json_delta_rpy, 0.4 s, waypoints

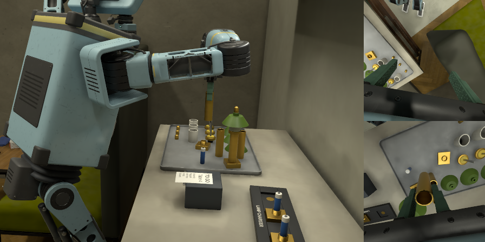R 470 -188 1078, 1 0 -100, 74 67 1, 32. L 353 249 1213, 0 0 -100, 0 100 0, 110. Base. Camera -516 -1195 1382, 62 73 -28, 77 -64 4

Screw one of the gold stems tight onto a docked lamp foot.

{"right": {"position": {"x": -90.8, "y": -71.2, "z": 2.7}, "rotation": {"roll": -0.3, "pitch": 0.6, "yaw": -10.9}, "grip": 0.22}, "left": {"position": {"x": 0.1, "y": 0.1, "z": -0.1}}, "base": {"forward": 0.0, "left": 0.2, "turn_left": 0.0}}
